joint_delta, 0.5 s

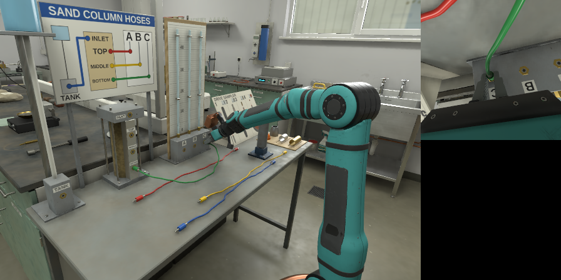R joints 24 5 111 47 24 -60, 791 -246 888, 76 0 -65, 1 100 1, 15. Base. Camera 26 725 1371, 57 -74 -36, -78 -62 4

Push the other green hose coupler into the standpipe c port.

R498507495510493492486 B500500500
